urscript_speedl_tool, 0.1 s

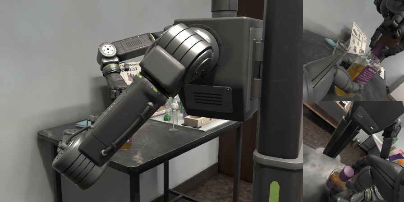R -105 239 1066, -1 100 -4, 51 -3 -86, 26, tips 13 20 104, 20 60 105, 5 58 105, -8 33 55, -18 33 50. L -112 336 1060, 90 23 37, 38 3 -93, 39, tips 14 -12 105, 18 -65 105, 3 -63 106, -11 -62 102, -24 -60 92. Base. Camera 397, 0 20 98, 100 1 0

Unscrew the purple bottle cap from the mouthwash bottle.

speedl(in_tool([0.000, 0.000, 0.000, 0.00, 0.00, 0.00]), a=5) # right
rq_move(126) # right
set_thumb([0.000, -0.042, 0.000]) # right
set_index([-0.005, 0.053, 0.002]) # right
set_middle([0.000, 0.042, 0.000]) # right
set_ring([0.000, 0.000, 0.000]) # right
set_little([0.000, 0.000, 0.000]) # right
speedl(in_tool([0.000, 0.000, 0.000, 0.00, 0.00, 0.00]), a=5) # left
rq_move(184) # left
set_thumb([0.030, -0.124, -0.120]) # left
set_index([-0.005, 0.087, -0.045]) # left
set_middle([0.001, 0.049, -0.025]) # left
set_ring([0.005, 0.025, -0.010]) # left
set_little([0.000, 0.010, 0.000]) # left
set_base([0.000, 0.000, 0.00])
